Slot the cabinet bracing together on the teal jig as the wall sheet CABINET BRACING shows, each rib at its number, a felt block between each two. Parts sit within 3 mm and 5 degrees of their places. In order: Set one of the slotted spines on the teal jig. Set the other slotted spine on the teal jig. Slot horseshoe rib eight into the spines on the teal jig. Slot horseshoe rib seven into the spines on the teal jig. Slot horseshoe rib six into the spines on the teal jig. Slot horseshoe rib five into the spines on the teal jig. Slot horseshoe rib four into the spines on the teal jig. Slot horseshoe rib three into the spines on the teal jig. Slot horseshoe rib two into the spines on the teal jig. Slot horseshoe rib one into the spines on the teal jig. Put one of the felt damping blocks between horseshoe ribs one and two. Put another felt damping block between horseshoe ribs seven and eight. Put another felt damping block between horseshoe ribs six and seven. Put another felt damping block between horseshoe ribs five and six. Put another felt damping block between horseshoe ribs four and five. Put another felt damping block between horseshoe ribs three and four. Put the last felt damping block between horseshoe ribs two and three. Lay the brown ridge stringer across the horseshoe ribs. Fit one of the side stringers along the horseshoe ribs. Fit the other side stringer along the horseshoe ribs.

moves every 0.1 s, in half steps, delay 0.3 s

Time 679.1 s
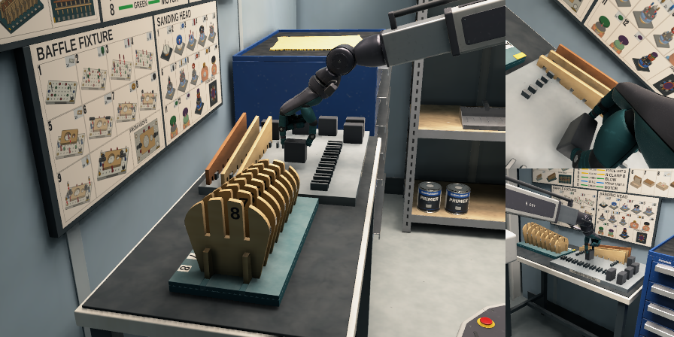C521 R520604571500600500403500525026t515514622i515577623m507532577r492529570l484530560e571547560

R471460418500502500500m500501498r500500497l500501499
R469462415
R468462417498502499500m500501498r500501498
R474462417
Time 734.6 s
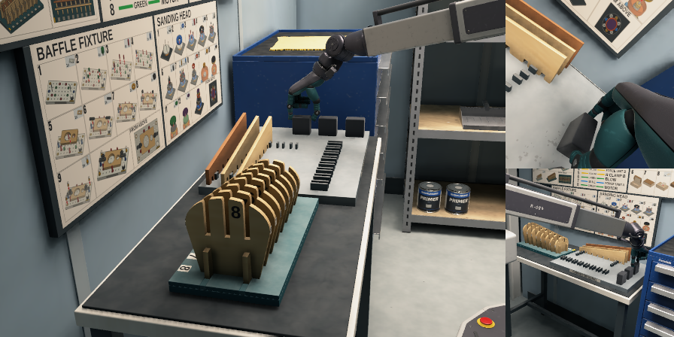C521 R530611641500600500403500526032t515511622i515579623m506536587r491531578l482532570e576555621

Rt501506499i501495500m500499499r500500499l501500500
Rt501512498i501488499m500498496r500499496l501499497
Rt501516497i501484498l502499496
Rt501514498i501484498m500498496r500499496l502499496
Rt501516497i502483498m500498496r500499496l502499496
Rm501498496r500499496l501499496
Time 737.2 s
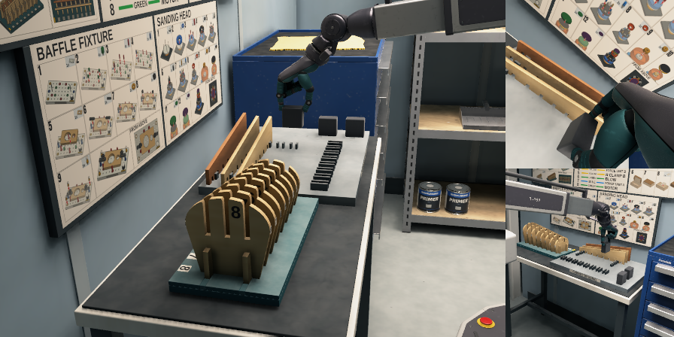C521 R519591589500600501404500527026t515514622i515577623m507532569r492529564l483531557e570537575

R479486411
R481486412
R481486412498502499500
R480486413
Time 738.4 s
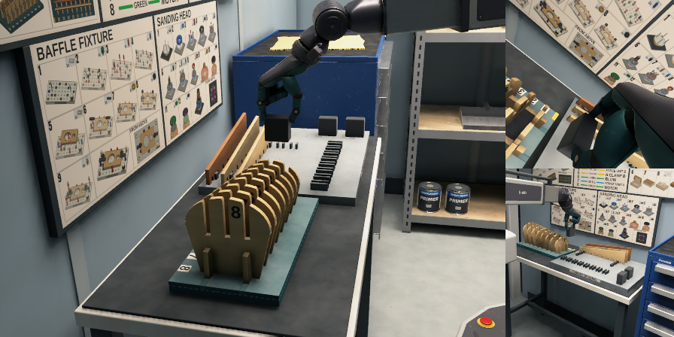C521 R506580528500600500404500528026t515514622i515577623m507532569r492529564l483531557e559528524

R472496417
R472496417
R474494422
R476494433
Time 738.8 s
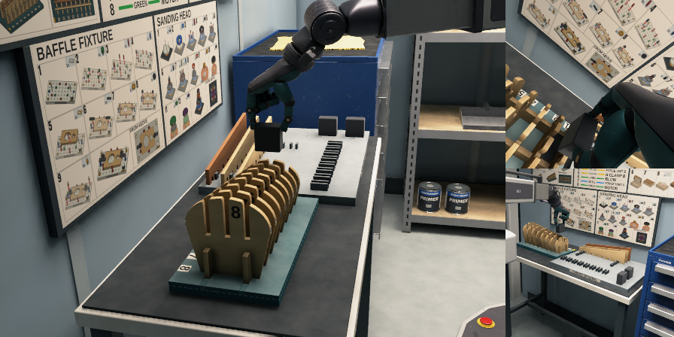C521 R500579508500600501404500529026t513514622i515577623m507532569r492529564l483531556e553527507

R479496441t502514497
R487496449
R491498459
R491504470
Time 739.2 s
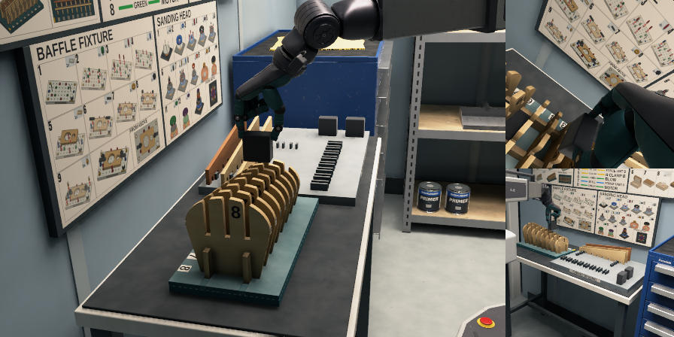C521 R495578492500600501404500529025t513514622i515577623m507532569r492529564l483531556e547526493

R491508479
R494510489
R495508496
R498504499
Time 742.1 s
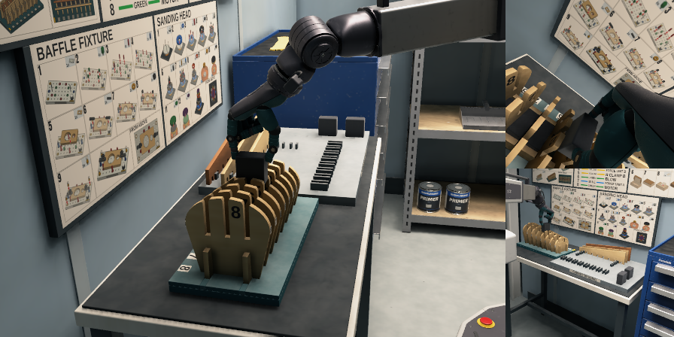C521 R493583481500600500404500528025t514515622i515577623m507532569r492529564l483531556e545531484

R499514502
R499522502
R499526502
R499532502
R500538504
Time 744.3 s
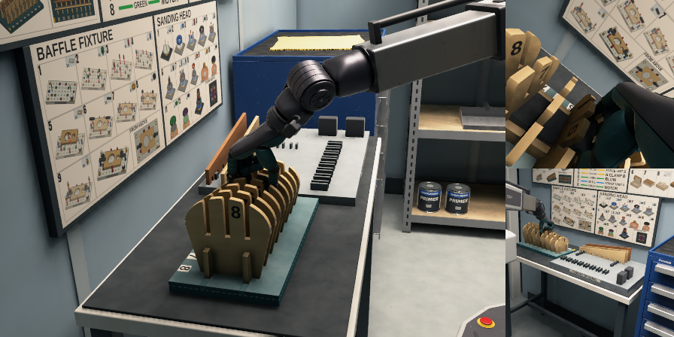C521 R493602481500600500404500528028t514513622i514580623m507532569r492529564l483531556e544547484

Rt501494500m500502509r500501506l500500509
Rt501499500i501504500m500502509l500500506
Rm499503508r500501503l500500506
Rm499502507r500501503l500500505
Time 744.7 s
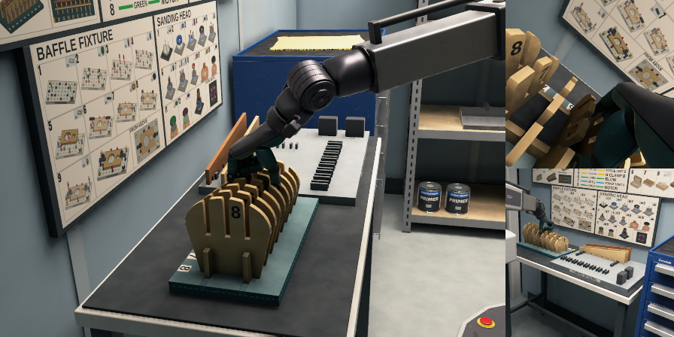C521 R493602481500600500404500528040t514505622i514588622m507533576r492529569l483530561e544547484

Rm500502506r499501503
Rm500501502r499501503
Rm500500502r499501503l500501502
Rm500500501
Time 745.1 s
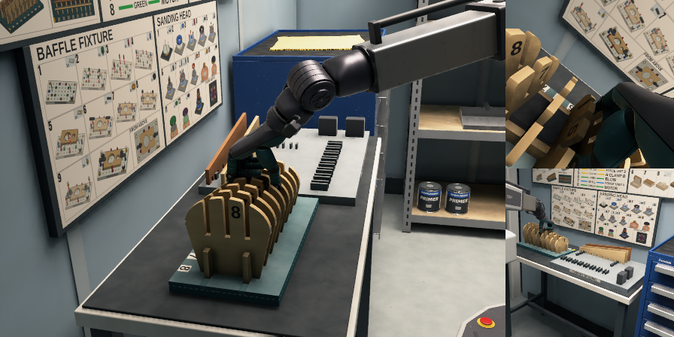C521 R493602481500600500404500528041t515507622i515589622m506536585r492531574l482530567e544547484

Rr500500502l501501502
R500494500
R500484500l500501502
R499468502l500501501
R499450502
R500442511
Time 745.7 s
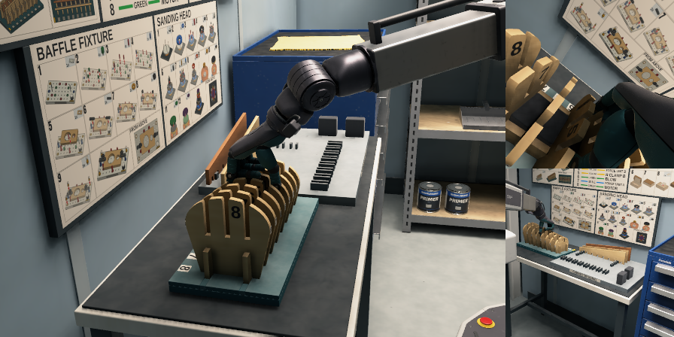C521 R493601481500600500404500528041t515507622i515589622m506536587r491531578l482531570e544545484

R504446526
R514462549
R524490573
R526508587
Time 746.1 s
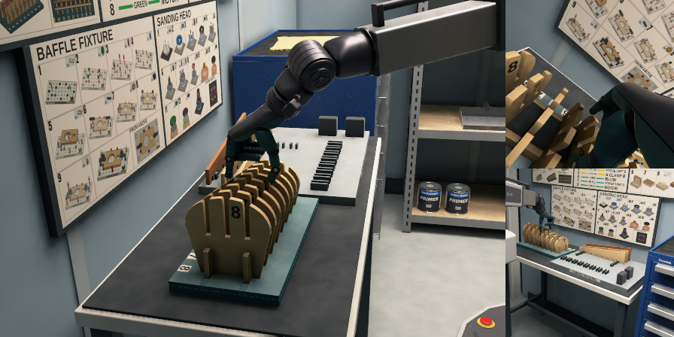C521 R493590482500600500404500528041t515507622i515589622m506536587r491531579l482532570e545535486

R525514595
R527514596
R528512594
R528510592
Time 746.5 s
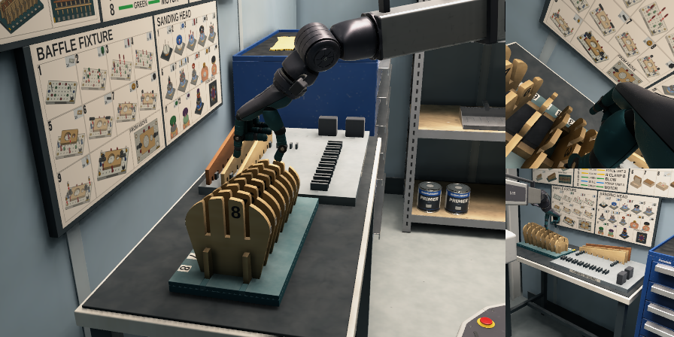C521 R498588499499600500404500528041t515507622i515589622m506536587r491531579l482532570e551535502

R530508593
R532508594
R534510595
R535510593
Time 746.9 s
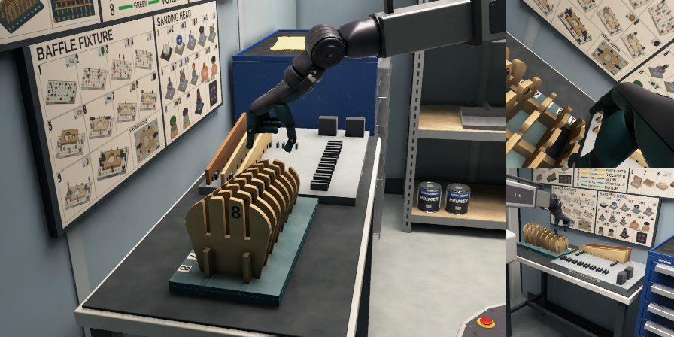C521 R504591519499600500404500528041t515507622i515589622m506536587r491531579l482532570e557537519

R537506592
R537504594501500498500
R535504597
R534506595
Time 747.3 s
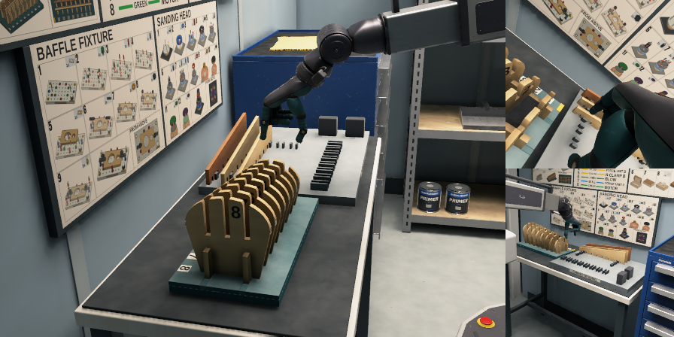C521 R512593540499600500404499528041t515507622i515589622m506536587r491531579l482532570e565539536

R533508592
R535508591
R538508590500498500500
R538506590
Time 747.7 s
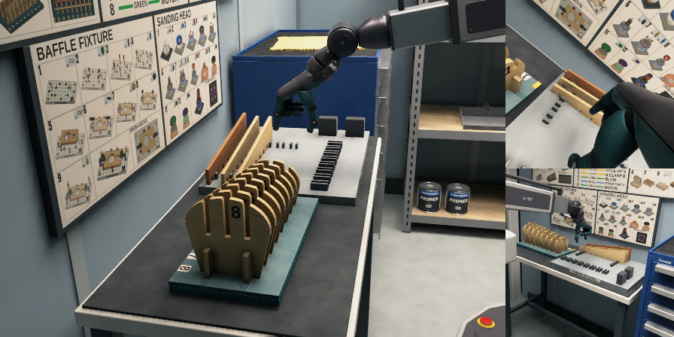C521 R520594561500600500404500528041t515507622i515589622m506536587r491531579l482532570e572539553

R537504592
R537504594
R537502594
R537502594
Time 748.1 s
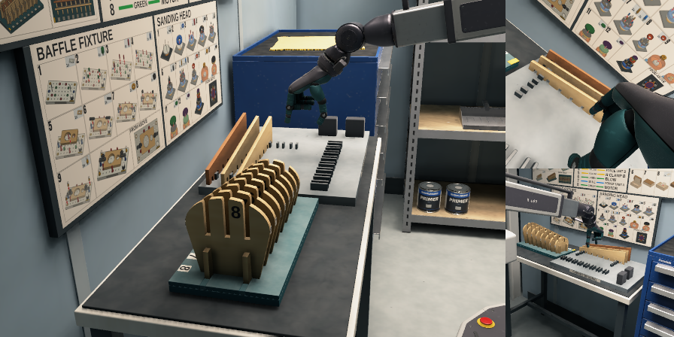C521 R528595581500600499404500527041t515507622i515589622m506536587r491531579l482532570e580540570

R533504592
R531504591
R531504591501498498500
R532504589
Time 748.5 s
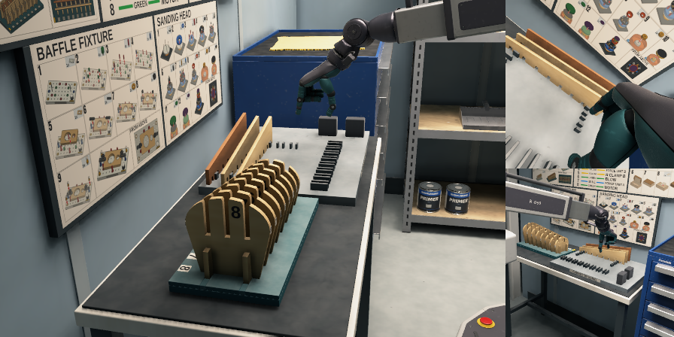C521 R536596602500600499404500527041t515507622i515589622m506536587r491531579l482532570e586541588

R531502587
R531502580
R527506570
R519512553
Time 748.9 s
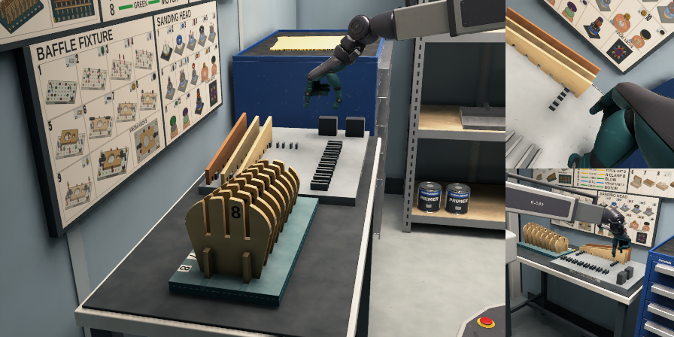C521 R543596622500600499403500526041t515507622i515589622m506536587r491531579l482532570e591542605

R510524528
R503530512
R500530504
R500526500
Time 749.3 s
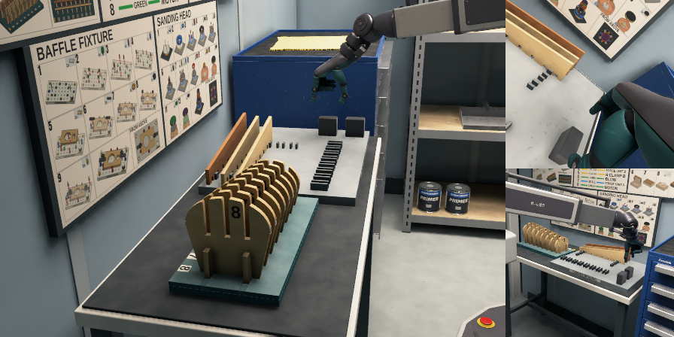C521 R549599635500600499403500526041t515507622i515589622m506536587r491531579l482532570e594544615

R502518496
R500508496
hold
hold
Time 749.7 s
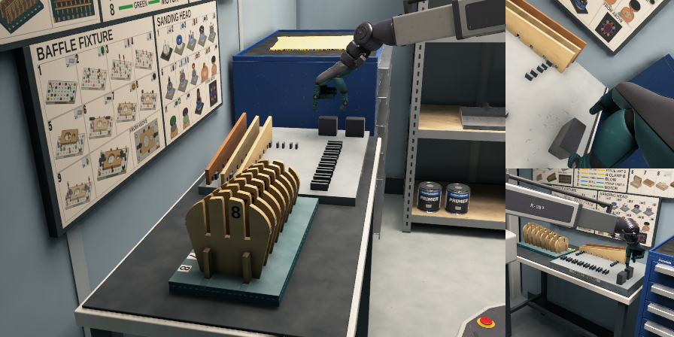C521 R549605636500600500403500526041t515507622i515589622m506536587r491531579l482532570e594549616

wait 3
R498502499
hold
hold
R498500499
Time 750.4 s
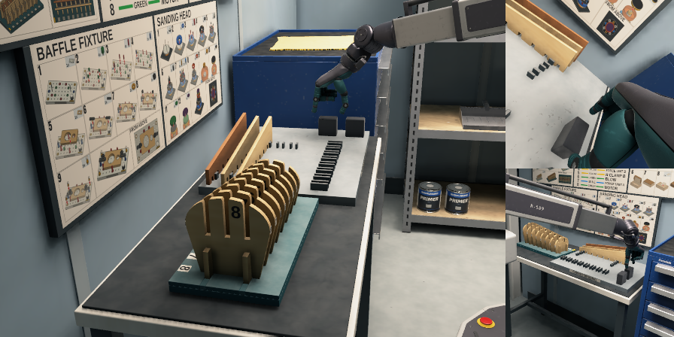C521 R549605636500600500403500526041t515507622i515589622m506536587r491531579l482532570e594549615

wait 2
R499506497
R500514496
R499520497
R499522497
R498518499
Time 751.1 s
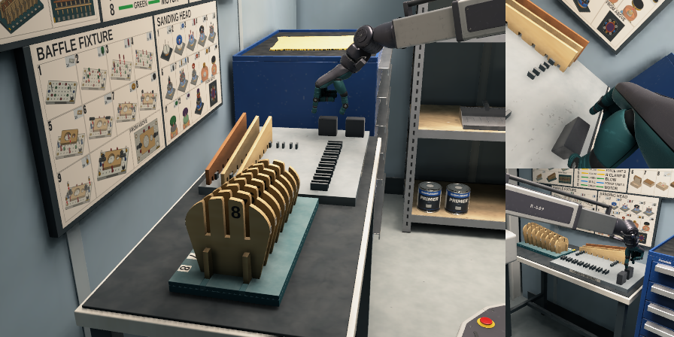C521 R549606635500600500403500526041t515507622i515589622m506536587r491531579l482532570e594550615

R500512500
R500506500
hold
hold
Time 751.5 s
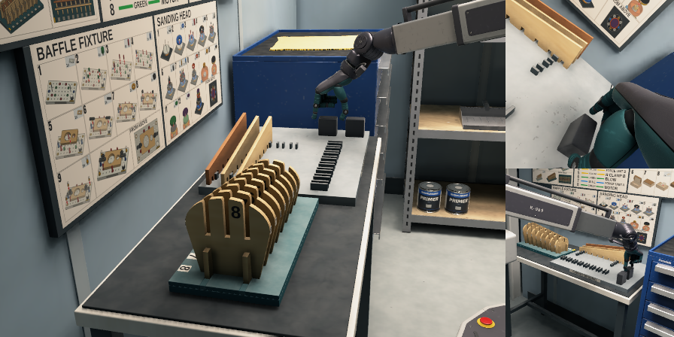C521 R549611635500600500403500526041t515507622i515589622m506536587r491531579l482532570e594554615

Rt500502500i500497500
Rt500504500i500495501
Ri500494501
Ri500493500
hold
Rt500501500i500496500
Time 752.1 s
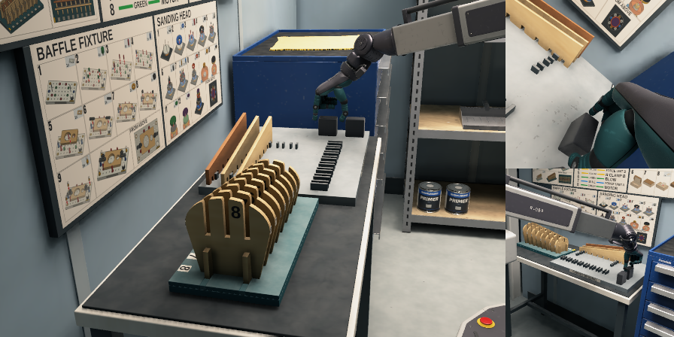C521 R549611635500600500403500526037t515509622i516585623m506536587r491531579l482532570e594554615

Rt500502500i499495500
Rt500503500i499494500
Rt500501500i500499500
Rt500507499i501494500m500499498r500499498l501500499
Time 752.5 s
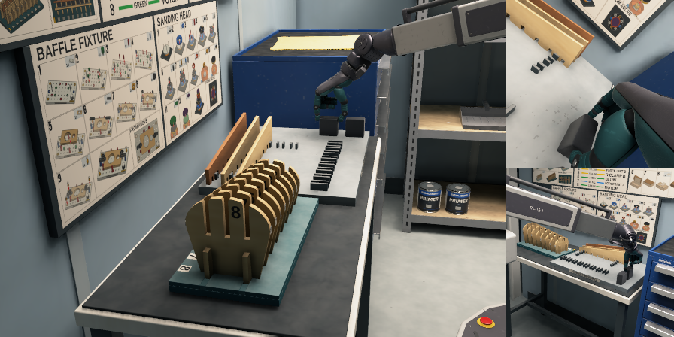C521 R549611635500600500403500526032t515511622i516579623m506536587r491531579l482532570e594554615

Rt501513498i502487499m500498496r500499496l501499497
Rt501515497i502484498m500498496l502499496
Rt500514498i501483498m500498496r500499496l502499496
R498494499t500515498i501482498m500498496r500499496l502500496
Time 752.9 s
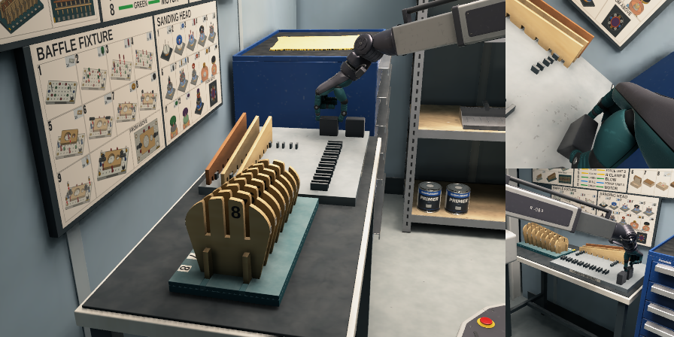C521 R549611635500600500403500526029t515513622i515578623m506536586r491531578l482532569e594554615

R498484499m500499496r500499496l501499496
R498470499t501516497m500499496r500499496l501499496
R496454498m500499496r500499496l500500497
R489450480m500499496r500499496l500500498
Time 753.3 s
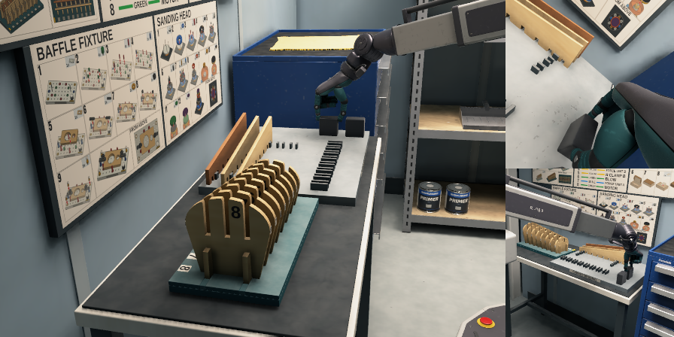C521 R549610635500600500403500526027t515513622i515577623m507533580r491530573l484531564e594553614

R477458451m500499496r500499496l500500498
R469470430m500499496r500499496l500501498
R463476417
R462480410m500500497r500500497l500501499
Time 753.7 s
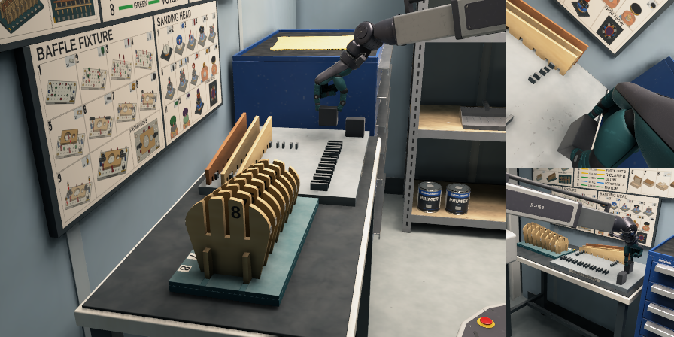C521 R548600631500600500403500526026t515513622i515577623m507532575r492529569l483530560e592544610

R463482406
R465484409
R467484412i502483498m500501499r500501498
R469484415
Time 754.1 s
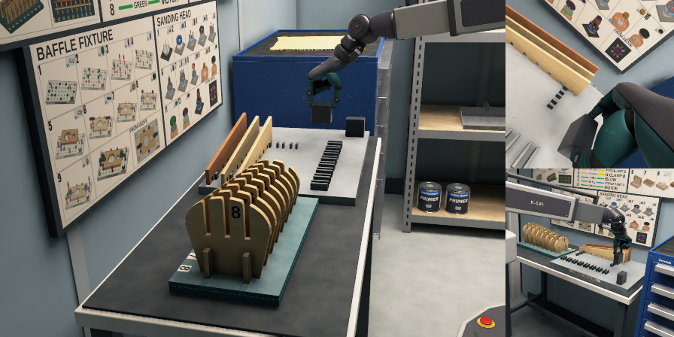C521 R540595613500600500404500526026t515513622i515577623m507531571r492528566l483531557e587540593

R467484414
R465484414500502500500
R462486415
R461490418
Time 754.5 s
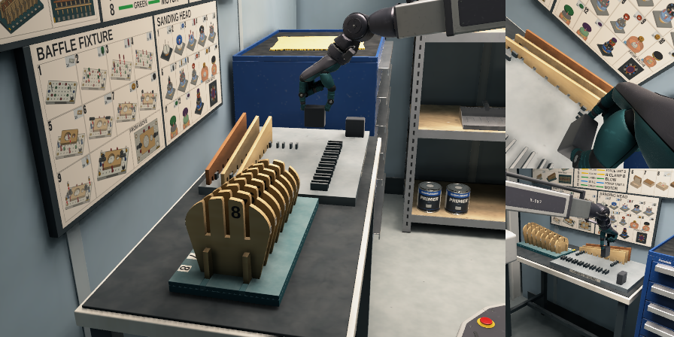C521 R533591593500600500404500526026t515513622i516577623m507532570r492529565l483531557e582537576

R460490414497500501500
R463488413
R463486413
R465486414
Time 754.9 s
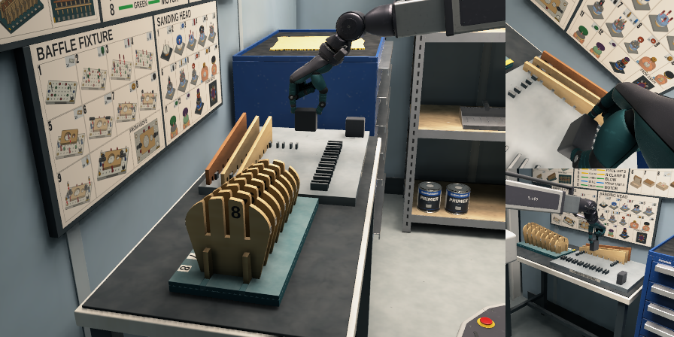C521 R525589574501600501404500527026t515513622i516577623m507532570r492529565l483531557e575534560

R467486414
R467486414
R464482411498502499500
R465482409
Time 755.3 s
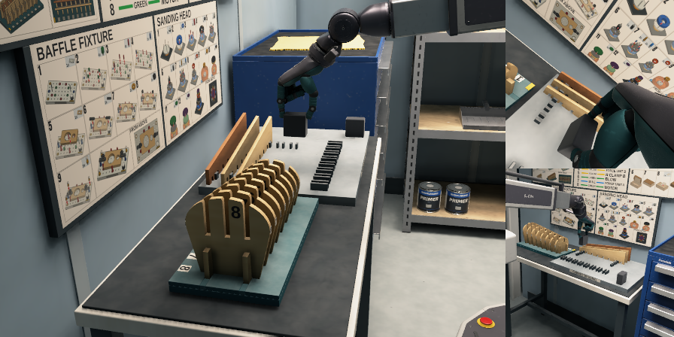C521 R517585554500600500404500528026t515513622i516577623m507532570r492529565l483531557e568532544

R465486409
R464488411
R466486412
R466488412
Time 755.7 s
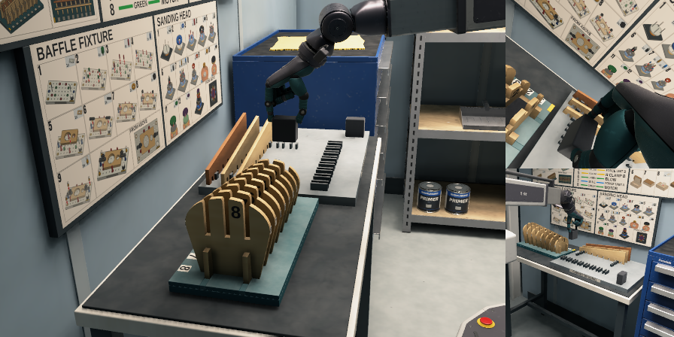C521 R510582534501600500404501529026t515513622i516577623m507532570r492529565l483531557e561529527

R467492414
R470494422
R477494432
R483494443
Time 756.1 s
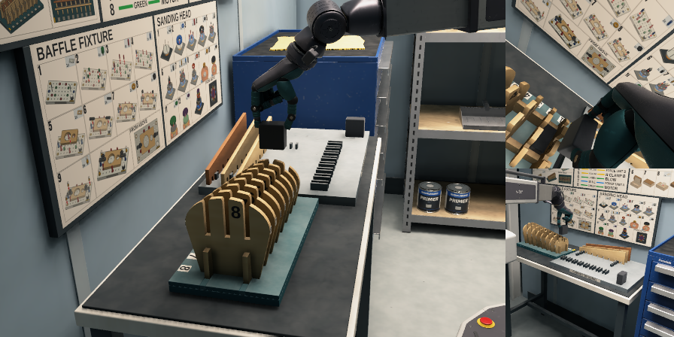C521 R502579514501600500404501529026t515513622i516577623m507532570r492529565l483531557e553527510

R486496451
R488502462
R492510473
R494512482
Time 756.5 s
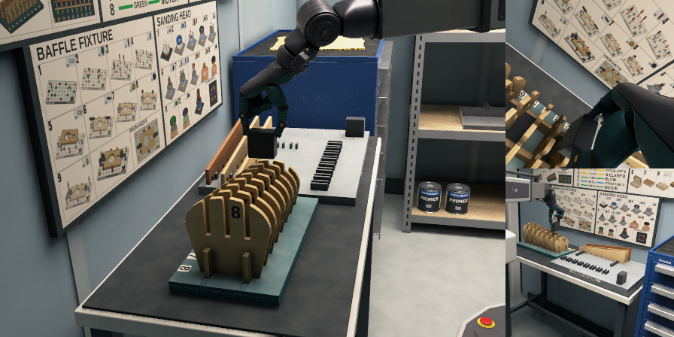C521 R498578499501600500404501528026t515514622i516577623m507532570r492529565l483531557e549526499

R496510490
R496506494
hold
hold
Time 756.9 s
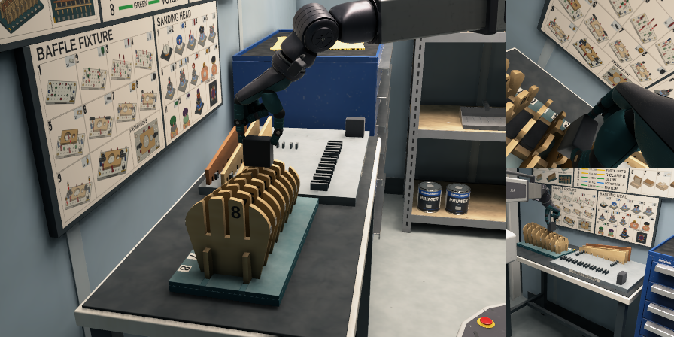C521 R496580493501600500404501528026t515514622i516577623m507532570r492529565l483531557e548528494

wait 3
R498498504
hold
R500500504
hold
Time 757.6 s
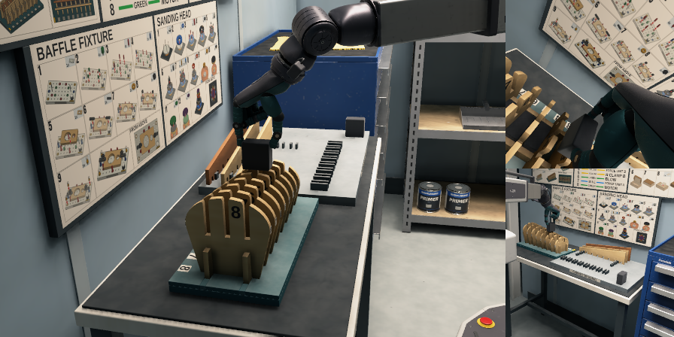C521 R496580492501600499404501528026t515514622i516577623m507532570r492529565l483531557e547528494

hold
R500502500
R501504498
R500506496
R497506497
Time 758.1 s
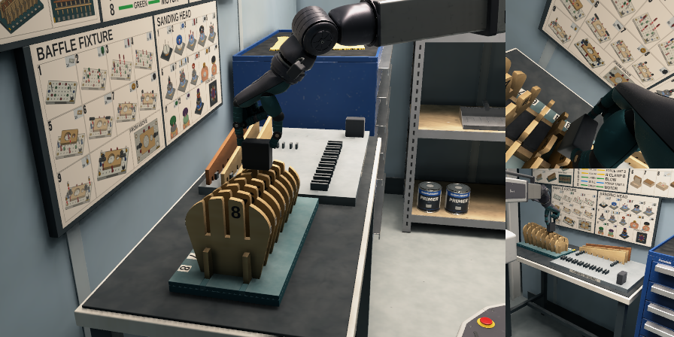C521 R496581493501600499404501528026t515514622i516577623m507532570r492529565l483531557e547529494

R496506498t502515497i501483498r500500498
R498506499
R498508499
R497508501
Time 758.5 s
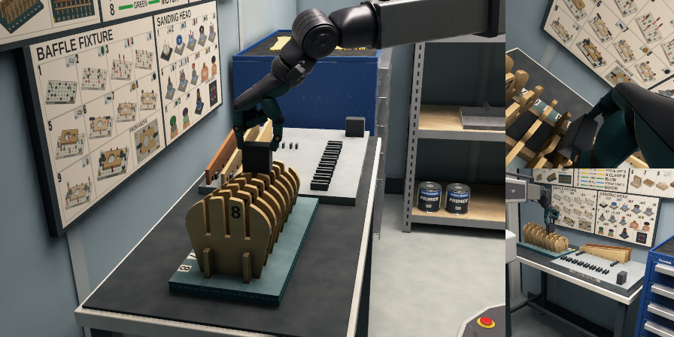C521 R495582491501600499404501528026t515514622i516577623m507532570r492529565l483531557e547530493

R499510502
R501510503
R501506503
hold
